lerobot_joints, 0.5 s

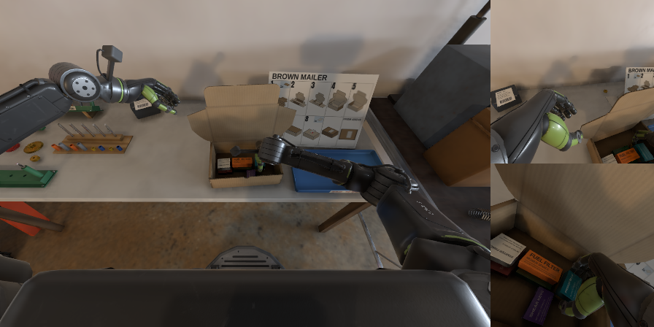R joints 53 27 -75 106 23 -85 74, 485 -56 753, 0 0 -100, 100 -2 0, 57, tips 15 11 124, 21 83 126, 4 83 125, -13 83 121, -28 84 109. L joints 83 67 -79 102 89 -43 53, 548 229 969, 5 -64 -77, -100 -8 0, 33, tips 15 -23 124, 21 -70 126, 4 -70 125, -12 -70 122, -28 -72 109. Torso joints 342. Base. Head 0 55. Camera 94 2 1299, 57 0 -82, 0 -100 0
{"right_j1.pos": 53.3, "right_j2.pos": 27.0, "right_j3.pos": -74.5, "right_j4.pos": 106.0, "right_j5.pos": 22.8, "right_j6.pos": -84.8, "right_j7.pos": 73.8, "right_grip.pos": 59, "right_thumb_x.pos": 14.8, "right_thumb_y.pos": 10.8, "right_thumb_z.pos": 124.4, "right_index_x.pos": 21.2, "right_index_y.pos": 82.8, "right_index_z.pos": 125.8, "right_middle_x.pos": 4.2, "right_middle_y.pos": 82.5, "right_middle_z.pos": 125.4, "right_ring_x.pos": -12.7, "right_ring_y.pos": 82.8, "right_ring_z.pos": 121.5, "right_little_x.pos": -27.9, "right_little_y.pos": 84.5, "right_little_z.pos": 109.1, "left_j1.pos": 83.1, "left_j2.pos": 67.3, "left_j3.pos": -79.3, "left_j4.pos": 102.3, "left_j5.pos": 89.5, "left_j6.pos": -42.5, "left_j7.pos": 52.9, "left_grip.pos": 34, "left_thumb_x.pos": 15.0, "left_thumb_y.pos": -22.8, "left_thumb_z.pos": 124.4, "left_index_x.pos": 21.0, "left_index_y.pos": -70.3, "left_index_z.pos": 125.5, "left_middle_x.pos": 4.1, "left_middle_y.pos": -70.4, "left_middle_z.pos": 124.9, "left_ring_x.pos": -12.1, "left_ring_y.pos": -70.2, "left_ring_z.pos": 121.7, "left_little_x.pos": -27.6, "left_little_y.pos": -72.5, "left_little_z.pos": 109.4, "t1.pos": 341.8, "forward.pos": 0.0, "left.pos": 0.0, "turn_left.pos": 0.0, "pan.pos": 0.1, "tilt.pos": 55.0}

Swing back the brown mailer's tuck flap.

{"right_j1.pos": 56.6, "right_j2.pos": 26.8, "right_j3.pos": -71.4, "right_j4.pos": 109.4, "right_j5.pos": 26.9, "right_j6.pos": -90.3, "right_j7.pos": 72.4, "right_grip.pos": 59, "right_thumb_x.pos": 14.9, "right_thumb_y.pos": 10.9, "right_thumb_z.pos": 124.4, "right_index_x.pos": 21.2, "right_index_y.pos": 82.5, "right_index_z.pos": 125.8, "right_middle_x.pos": 4.2, "right_middle_y.pos": 82.3, "right_middle_z.pos": 125.4, "right_ring_x.pos": -12.7, "right_ring_y.pos": 83.0, "right_ring_z.pos": 121.5, "right_little_x.pos": -27.9, "right_little_y.pos": 84.7, "right_little_z.pos": 109.0, "left_j1.pos": 83.1, "left_j2.pos": 67.4, "left_j3.pos": -79.3, "left_j4.pos": 102.3, "left_j5.pos": 89.5, "left_j6.pos": -42.5, "left_j7.pos": 52.9, "left_grip.pos": 34, "left_thumb_x.pos": 15.5, "left_thumb_y.pos": -22.4, "left_thumb_z.pos": 123.8, "left_index_x.pos": 21.0, "left_index_y.pos": -70.2, "left_index_z.pos": 125.6, "left_middle_x.pos": 4.1, "left_middle_y.pos": -70.3, "left_middle_z.pos": 124.9, "left_ring_x.pos": -12.1, "left_ring_y.pos": -69.7, "left_ring_z.pos": 121.2, "left_little_x.pos": -27.7, "left_little_y.pos": -72.6, "left_little_z.pos": 109.4, "t1.pos": 341.8, "forward.pos": -0.1, "left.pos": 0.0, "turn_left.pos": 0.0, "pan.pos": 0.0, "tilt.pos": 55.0}
